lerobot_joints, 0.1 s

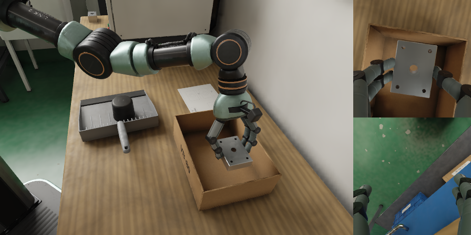R joints 26 0 86 0 -113 -90, 545 -237 793, 0 0 -100, 0 100 0, 126, tips 0 -75 146, 12 74 147, -12 74 147. L joints 63 15 45 21 -94 43, 732 341 946, 28 -19 -94, -62 -78 -3, 54, tips 0 38 145, 12 -32 146, -12 -34 146. Torso joints 660. Camera 774 -35 1368, -34 64 -68, 86 50 4
{"right_j1.pos": 26.2, "right_j2.pos": -0.1, "right_j3.pos": 86.5, "right_j4.pos": -0.2, "right_j5.pos": -112.6, "right_j6.pos": -90.1, "right_grip.pos": 100, "right_thumb_x.pos": 0.0, "right_thumb_y.pos": -74.9, "right_thumb_z.pos": 145.6, "right_index_x.pos": 11.5, "right_index_y.pos": 73.6, "right_index_z.pos": 146.7, "right_middle_x.pos": -11.5, "right_middle_y.pos": 73.6, "right_middle_z.pos": 146.7, "left_j1.pos": 63.2, "left_j2.pos": 15.0, "left_j3.pos": 44.9, "left_j4.pos": 20.8, "left_j5.pos": -94.1, "left_j6.pos": 42.9, "left_grip.pos": 43, "left_thumb_x.pos": 0.0, "left_thumb_y.pos": 38.0, "left_thumb_z.pos": 145.3, "left_index_x.pos": 11.5, "left_index_y.pos": -32.5, "left_index_z.pos": 146.3, "left_middle_x.pos": -11.5, "left_middle_y.pos": -34.3, "left_middle_z.pos": 146.4, "t1.pos": 660.0}

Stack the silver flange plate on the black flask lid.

{"right_j1.pos": 26.2, "right_j2.pos": -0.1, "right_j3.pos": 86.6, "right_j4.pos": -0.2, "right_j5.pos": -112.7, "right_j6.pos": -90.1, "right_grip.pos": 100, "right_thumb_x.pos": 0.0, "right_thumb_y.pos": -74.9, "right_thumb_z.pos": 145.6, "right_index_x.pos": 11.5, "right_index_y.pos": 73.6, "right_index_z.pos": 146.8, "right_middle_x.pos": -11.5, "right_middle_y.pos": 73.6, "right_middle_z.pos": 146.8, "left_j1.pos": 61.7, "left_j2.pos": 16.1, "left_j3.pos": 47.4, "left_j4.pos": 23.3, "left_j5.pos": -95.1, "left_j6.pos": 41.4, "left_grip.pos": 31, "left_thumb_x.pos": 0.0, "left_thumb_y.pos": 13.1, "left_thumb_z.pos": 139.3, "left_index_x.pos": 11.5, "left_index_y.pos": -12.5, "left_index_z.pos": 141.3, "left_middle_x.pos": -11.5, "left_middle_y.pos": -12.6, "left_middle_z.pos": 141.4, "t1.pos": 660.0}
